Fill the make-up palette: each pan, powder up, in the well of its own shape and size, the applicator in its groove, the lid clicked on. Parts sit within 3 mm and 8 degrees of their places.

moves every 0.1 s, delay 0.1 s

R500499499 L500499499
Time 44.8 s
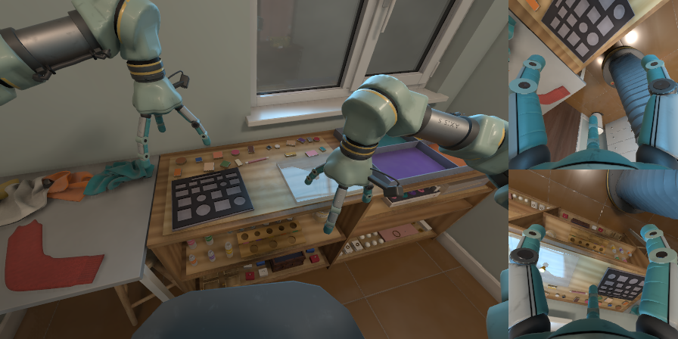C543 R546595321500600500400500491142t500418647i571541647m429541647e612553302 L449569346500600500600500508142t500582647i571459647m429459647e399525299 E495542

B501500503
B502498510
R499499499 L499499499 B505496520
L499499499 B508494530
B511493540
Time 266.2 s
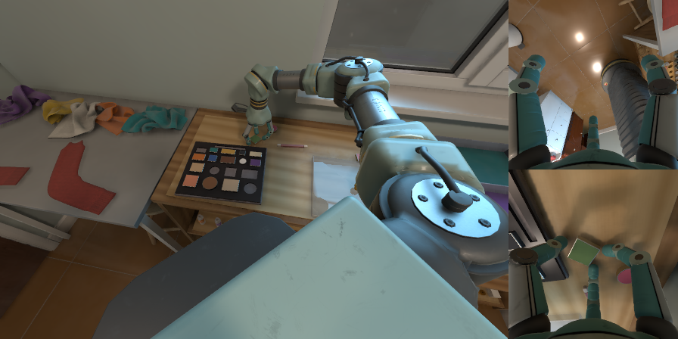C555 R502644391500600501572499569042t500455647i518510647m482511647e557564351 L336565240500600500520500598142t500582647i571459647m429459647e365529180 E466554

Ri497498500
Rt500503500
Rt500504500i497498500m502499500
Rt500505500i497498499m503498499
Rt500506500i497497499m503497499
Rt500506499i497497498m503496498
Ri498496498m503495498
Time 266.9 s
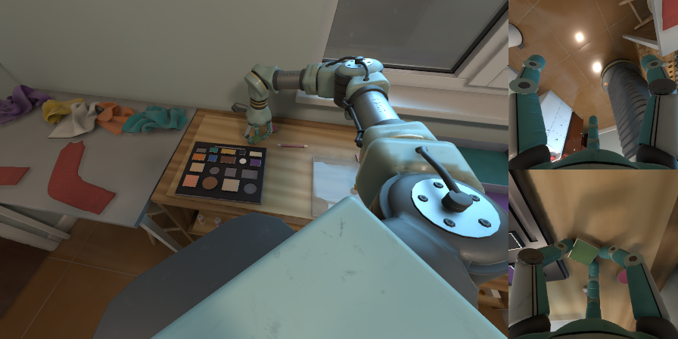C555 R502644391500600501572499569035t500459647i514509647m485509647e557564351 L336565240500600500520500598142t500582647i571459647m429459647e365529180 E466554

Rt500506497i498496497m502495497
Ri499495497
hold
hold
R501493498
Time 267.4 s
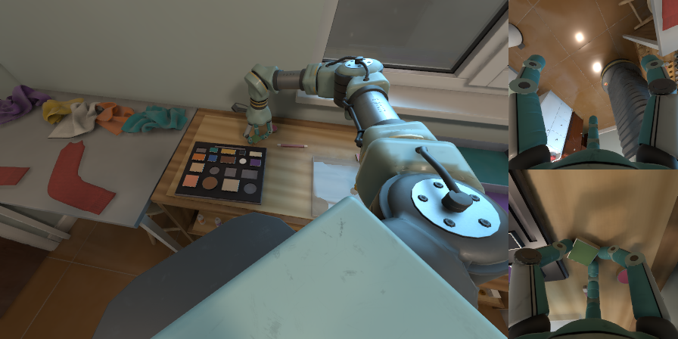C555 R502644391500600501572499569034t500458646i514508645m486508645e557564351 L336565240500600500520500598142t500582647i571459647m429459647e365529180 E466554

R499486495500501500500
R495478487500506500500
R490473476500512500500
R482473460499520500500
R476476447499526500500
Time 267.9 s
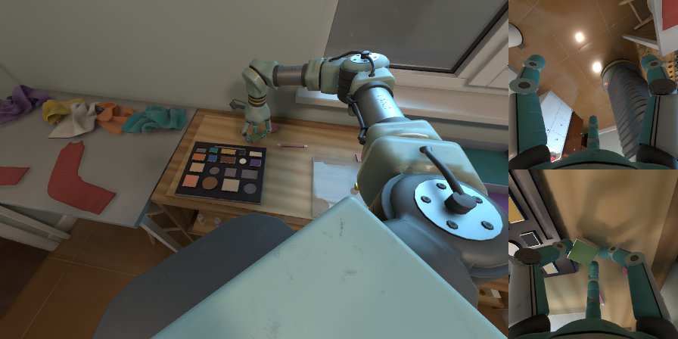C555 R499637385500600501579499561034t500458646i514508645m486508645e559560351 L336565240500600500520500598142t500582647i571459647m429459647e365529179 E466554

R470483435499530500500
R468490429500532500500
R468497429500533500500
R471503434500533500500
R475509446499533501500e478523500
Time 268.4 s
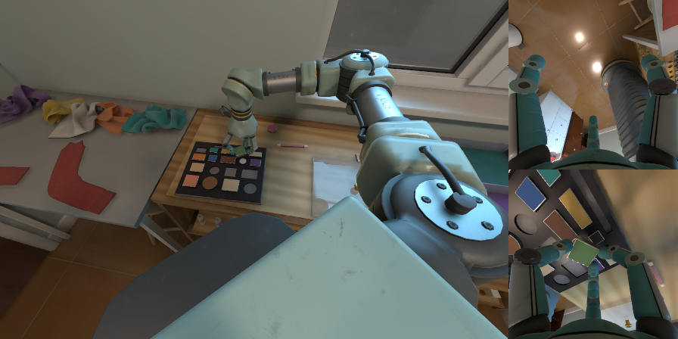C555 R486633358501600501597499523034t500458646i514508645m486508645e556562351 L336565240500600500520500598142t500582647i571459647m429459647e365529180 E466554

R481513457499531501500e482527498
R488514472499525501500e487522498
R494512484500518500500e491517498
R498508492500511500500e495509499
hold
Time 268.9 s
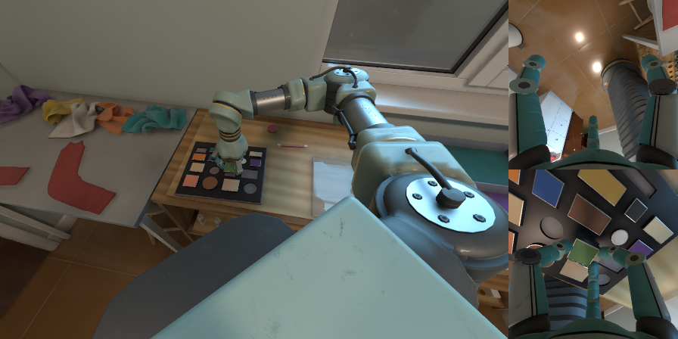C555 R481638347500600500599500490034t500458646i514508645m486508645e551570351 L336565240501600500520500598142t500582647i571459647m429459647e365529180 E466554

hold
R501499500
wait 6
R502500501500500501500
R503501501499501502500
R503502500
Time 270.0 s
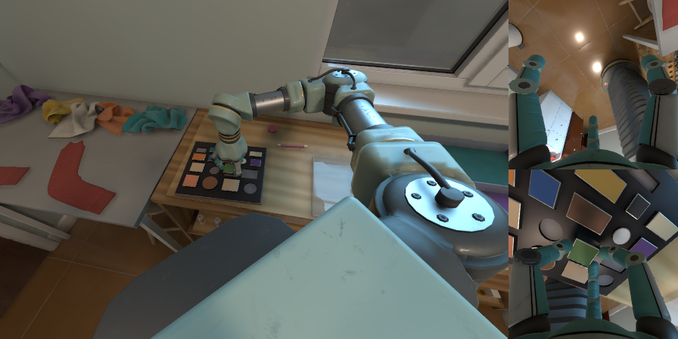C555 R481639347500600500599500488034t500458646i514508645m486508645e551570351 L336565240500600500520500598142t500582647i571459647m429459647e365529180 E466554

R503503500
R502503499
R502503500
R501503499
R501503500
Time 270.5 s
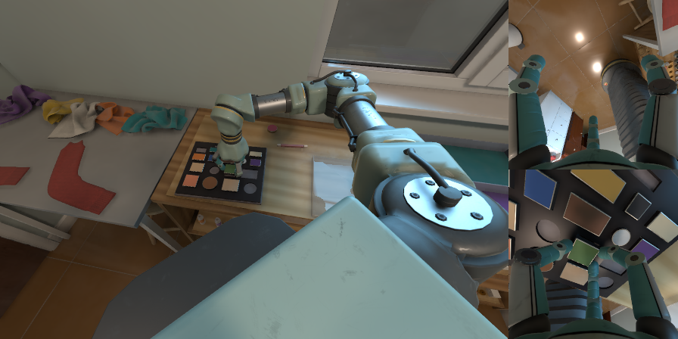C555 R481640347499600499599501487034t500458646i514508645m486508645e552571350 L336565240500600500520500598142t500582647i571459647m429459647e365529180 E466554

hold
hold
hold
hold
Rt500494502i509505499m491505499
Rt500491502i508505498m492505498
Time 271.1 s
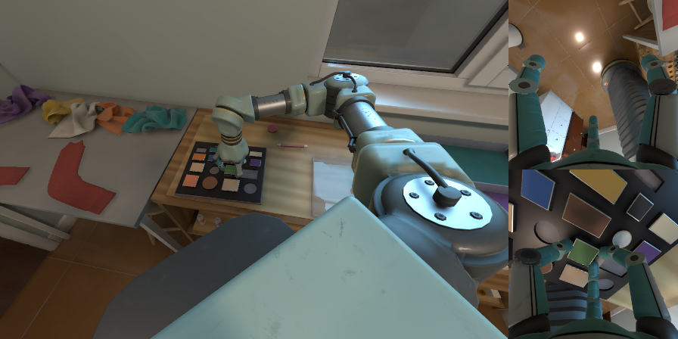C555 R481641347499600499599501487034t500458646i514508645m486508645e552572350 L336565240500600500520500598142t500582647i571459647m429459647e365529180 E466554

Rt500490502i508505498m492505498
Rt500496501i506504500m493504500
Rt500502500i502501502m498501502
Rt500508498i500500502m500500502
Rt500512496m502499501
